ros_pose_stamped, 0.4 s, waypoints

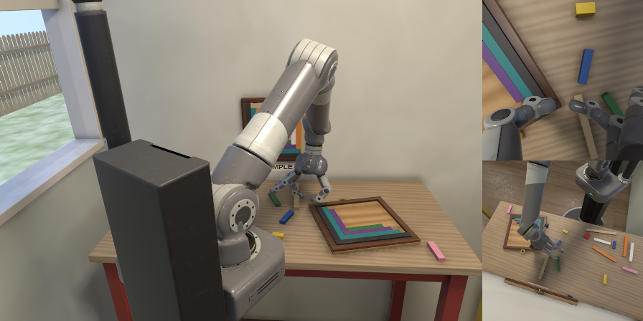R 598 136 911, -15 3 -99, -26 96 7, 21, tips 0 -24 158, 30 122 159, 0 21 160, -30 124 157. Base. Camera -383 -481 1573, 66 63 -40, 67 -74 -6
pose: {position: {x: 0.5977, y: 0.1357, z: 0.9107}, orientation: {x: 0.132, y: -0.988, z: -0.026, w: 0.074}}
gripper: {position: 0.0210}
thumb: {thumb_x: 0.0000, thumb_y: -0.0236, thumb_z: 0.1579}
index: {index_x: 0.0303, index_y: 0.1225, index_z: 0.1591}
middle: {middle_x: 0.0000, middle_y: 0.0207, middle_z: 0.1599}
ring: {ring_x: -0.0303, ring_y: 0.1243, ring_z: 0.1571}
base: {forward: 0.0000, left: 0.0000, turn_left: 0.000}

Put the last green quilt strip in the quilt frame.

pose: {position: {x: 0.5962, y: 0.2354, z: 0.9059}, orientation: {x: 0.343, y: -0.936, z: -0.014, w: 0.077}}
gripper: {position: 0.0211}
thumb: {thumb_x: 0.0000, thumb_y: -0.0233, thumb_z: 0.1578}
index: {index_x: 0.0303, index_y: 0.1251, index_z: 0.1571}
middle: {middle_x: 0.0000, middle_y: 0.0208, middle_z: 0.1599}
ring: {ring_x: -0.0303, ring_y: 0.1254, ring_z: 0.1564}
base: {forward: 0.0003, left: 0.0000, turn_left: 0.000}
